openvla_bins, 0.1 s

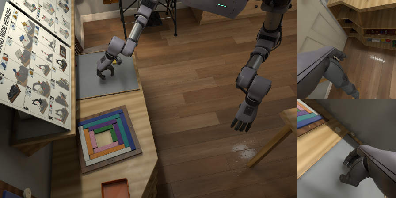R -240 -137 1334, 13 54 83, -95 29 -4, 32, tips 15 24 124, 23 71 125, 5 70 125, -11 40 66, -27 38 59. L 440 84 1102, 21 24 95, 43 -89 13, 96, tips 15 12 123, 26 -105 124, 5 -106 125, -16 -106 122, -40 -102 103. Base. Camera 1881, -3 -57 -82

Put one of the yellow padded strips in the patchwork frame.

128 112 139 127 128 130 85 128 128 128 128 128 128 128 128 128 128 128 128 128 128 128 128 128 128 128 128 128 255 128 128 128 128 128 128 128 128 128 128 128 128 128 128 128 128 128 128
